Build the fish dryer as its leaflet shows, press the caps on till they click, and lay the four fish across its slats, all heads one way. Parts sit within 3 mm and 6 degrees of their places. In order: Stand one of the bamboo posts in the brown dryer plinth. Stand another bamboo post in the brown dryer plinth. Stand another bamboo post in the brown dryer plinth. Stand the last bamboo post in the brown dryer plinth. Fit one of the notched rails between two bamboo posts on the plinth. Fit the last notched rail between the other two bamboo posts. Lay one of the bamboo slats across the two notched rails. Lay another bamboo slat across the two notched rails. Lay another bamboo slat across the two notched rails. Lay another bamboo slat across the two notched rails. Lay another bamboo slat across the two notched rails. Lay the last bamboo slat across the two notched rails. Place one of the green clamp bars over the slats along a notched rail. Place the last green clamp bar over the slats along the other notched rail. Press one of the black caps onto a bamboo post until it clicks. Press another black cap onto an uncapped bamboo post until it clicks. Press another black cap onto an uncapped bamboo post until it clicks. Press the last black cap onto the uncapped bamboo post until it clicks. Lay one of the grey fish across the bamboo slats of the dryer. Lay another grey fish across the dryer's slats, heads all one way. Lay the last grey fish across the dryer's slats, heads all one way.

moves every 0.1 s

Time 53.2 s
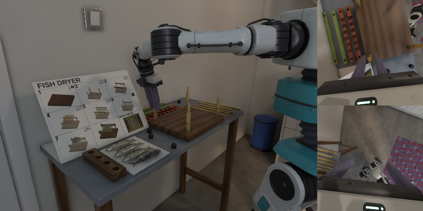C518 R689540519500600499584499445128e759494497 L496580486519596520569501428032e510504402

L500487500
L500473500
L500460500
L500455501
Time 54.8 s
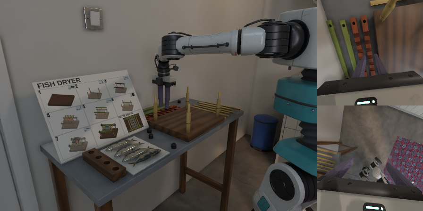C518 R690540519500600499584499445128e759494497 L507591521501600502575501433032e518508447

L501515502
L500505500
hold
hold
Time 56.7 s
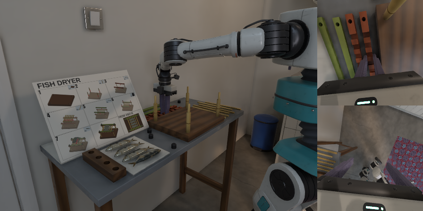C518 R689540519500600499584499445128e759494497 L508602521500600503575502434021e519513449

L501486498
L502471495
L504457491
L507449489e490477483
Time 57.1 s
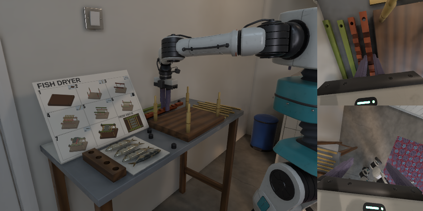C518 R689540519500600499584499445128e759494497 L509591519500600503575502434021e516509444

L508447489e492476486
L508448489
L507446490
L508444490
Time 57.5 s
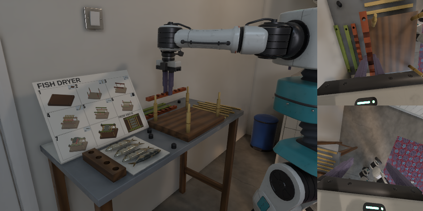C518 R689540519500600499584499445128e759494497 L512567515500600503575503434021e514500438

L509446489499500500500
L509454488
L509481489
L509510492e498500494
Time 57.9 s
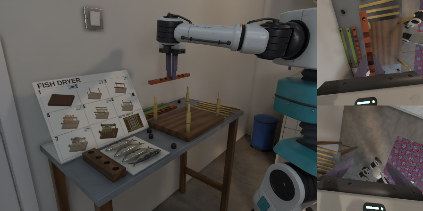C518 R690540519500600499584499445128e759494497 L516550510499600503575503434021e513495435

L506527497
L503528501
L502520501
L501509500
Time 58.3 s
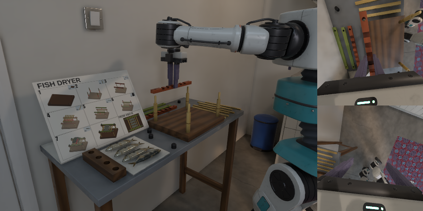C518 R689540519500600499584499445128e759494497 L518560509500600502575502434021e512497434

L501504499
L500503499
hold
hold
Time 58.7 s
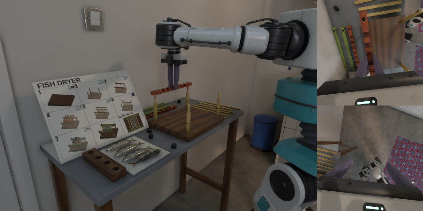C518 R689540519500600499584499445128e759494497 L518562509500600502575502434021e512498433

hold
L501503501
L501507501501500500500
L501508500
L500507499
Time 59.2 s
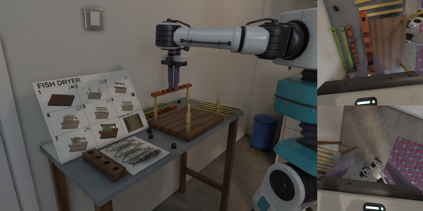C518 R689540519500600499584499445128e759494497 L519563509499600503575503434021e512499433

L500505499
hold
hold
hold
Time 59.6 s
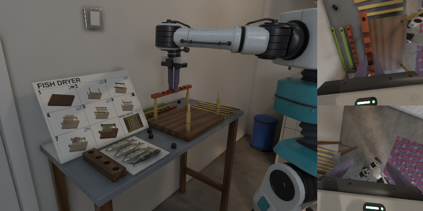C518 R689540519500600499584499445128e759494497 L519565509500600503575503434021e512499433

L500508501
L499516501
L499518501
L500516501500500500515
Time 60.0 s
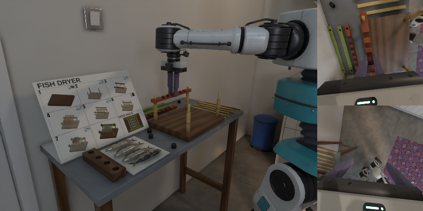C518 R689540519500600499584499445128e759494497 L518572509500600503575502434021e512501433

L501510501500500500511
hold
hold
hold
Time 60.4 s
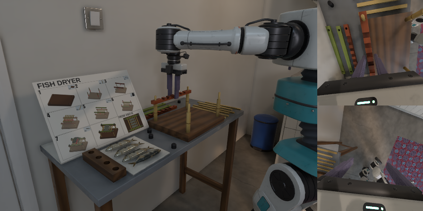C518 R689540519500600499584499445128e759494497 L519573510500600503575502434032e512502434

hold
hold
hold
hold
L499485500
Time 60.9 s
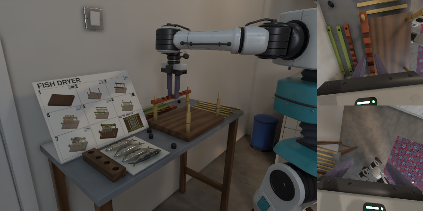C518 R689540519500600499584499445128e759494497 L519573509500600503575502434032e512502434

L498471501
L494469507e502488504
L489477514e505490514
L484502521e507499519
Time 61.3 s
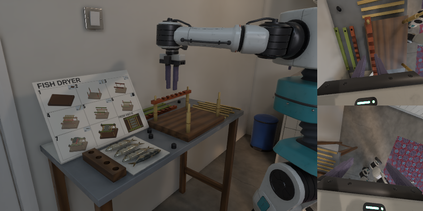C518 R689539519500600499584499445128e759494497 L516561512500600503575502434032e513498436

L482528524e509507524
L481542523
L480546521500500501500
L480549519
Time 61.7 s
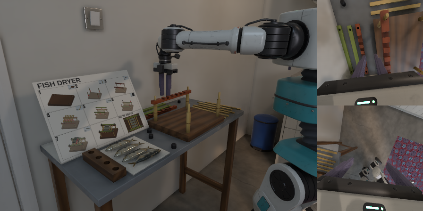C518 R689540519500600499584499445128e759494497 L507577522500600502575501434032e517503447

L482548518
L486541515
L490530511
L494516506
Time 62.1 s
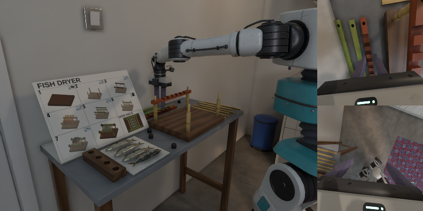C518 R689540519500600499584499445128e759494497 L501594528500600502575501434032e524512457

L498506502
hold
L500500500500500500500
hold
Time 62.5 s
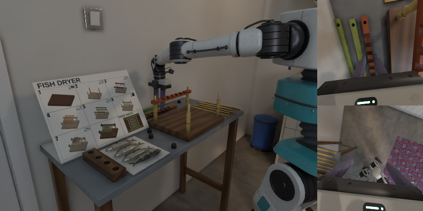C518 R689540519500600499584499445128e759494497 L501596529500600502575502434032e525513458

L500500501
hold
hold
L498506498
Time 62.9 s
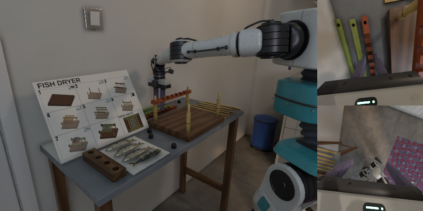C518 R689540519500600499584499445128e759494497 L501596529500600502575502434032e525513458

L497512496
L498514497
L499514499
L500509500
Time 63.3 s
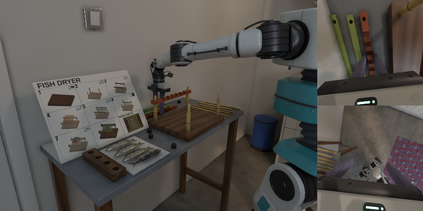C518 R689540519500600499584499445128e759494497 L500601528500600502575501434032e526516458

hold
hold
L500500500500500500468
hold
hold
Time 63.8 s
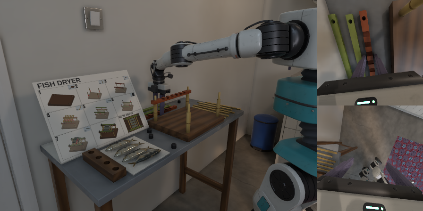C518 R689540519500600499584499445128e759494497 L500602528500600502575502434032e526516458

hold
hold
hold
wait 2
L500486500
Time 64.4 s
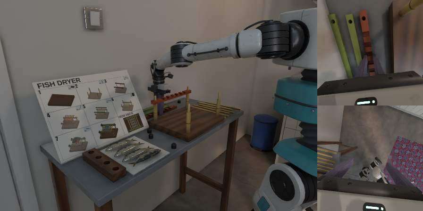C518 R689540519500600499584499445128e759494497 L500601528500600502575501434021e526516458

L500470499e492482495
L501456499e490475492
L504449496
L511449490
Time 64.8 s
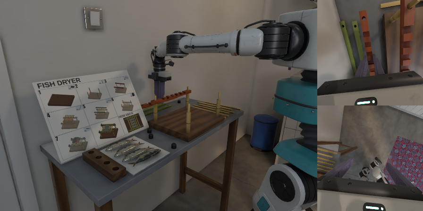C518 R689540519500600499584499445128e759495497 L501582527499600503575502434021e522507454

L518453483
L523459476
L527464470
L533471466e487488468
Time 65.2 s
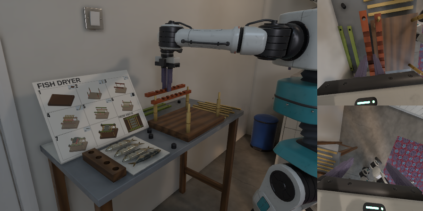C518 R689540519500600498584499445128e759494497 L512564516499600503575503434021e515499441

L538477464e490489472
L540486463
L540494463
L540497463
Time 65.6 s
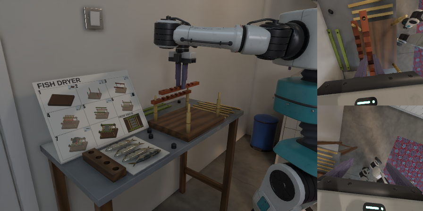C518 R689540519500600498584499445128e759494497 L529559500499600503575503434021e511497428

L540496462
L540497460
L538499460
L533502463
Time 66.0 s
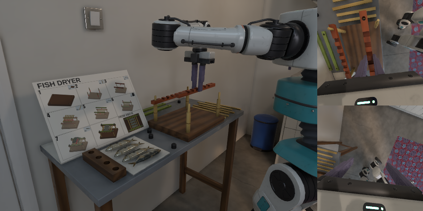C518 R690540519500600498584499445128e759494497 L546558483499600503575503434021e509498420

L527505469
L517506482
L507506494e500499499
L502506499e500498500
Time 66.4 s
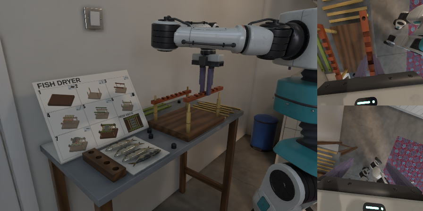C518 R689540519500600499584499445128e759494497 L552560477500600502575502434021e509498417

L501505500
hold
hold
hold
L502503501
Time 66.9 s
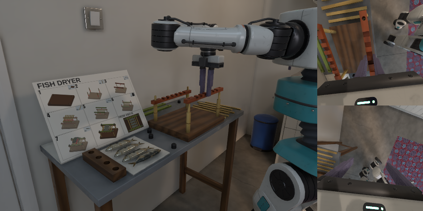C518 R689540519500600499584499445128e759494497 L553561477500600502575502434021e509498417

L503506501501500501500
L503508500
L502507500
L500504500
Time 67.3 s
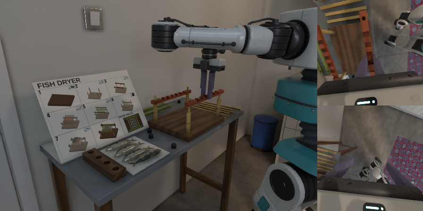C518 R689540519500600499584499445128e759494497 L554565477499600503575503434021e509499418

hold
L500500500
hold
L500501500
L500508500
L499515500
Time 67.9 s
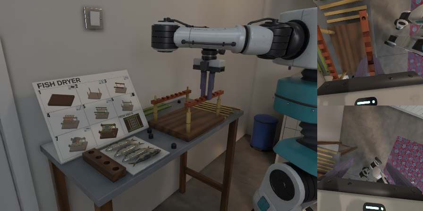C518 R690540519500600499584499445128e759494497 L554566477499600503575503434021e509499418

L499517500
L500515500500500500515
L500509500500500500511
L500503500
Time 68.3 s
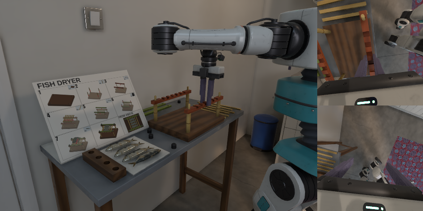C518 R689540519500600499584499445128e759494497 L553572477499600503575503434021e509501418

hold
L500499500
L500492500
L500485500
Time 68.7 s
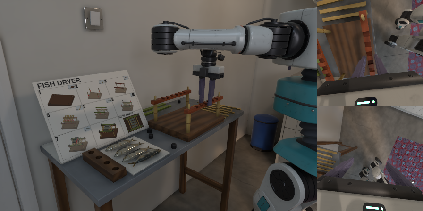C518 R689540519500600499584499445128e759494497 L553571477499600503575503434032e509501418

L500482500
L499484500
L499490500
hold
